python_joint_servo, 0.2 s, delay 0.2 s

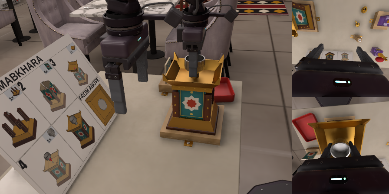R joints 137 -4 -117 94 -56 45 -173, 419 76 954, -1 0 -100, -5 100 0, 53. L joints -28 143 31 92 -78 44 124, 495 332 1021, 0 0 -100, 0 100 0, 110. Torso joints 605. Camera 297 763 1296, 31 -79 -53, -94 -32 -8
right.servo_j([2.391, -0.061, -2.041, 1.641, -0.977, 0.783, -3.023])
right.gripper.move(0.053)
left.servo_j([-0.486, 2.489, 0.544, 1.608, -1.362, 0.771, 2.172])
left.gripper.move(0.110)
torso.move(0.605)

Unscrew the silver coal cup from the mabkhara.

right.servo_j([2.393, -0.064, -2.044, 1.638, -0.976, 0.788, -3.024])
right.gripper.move(0.068)
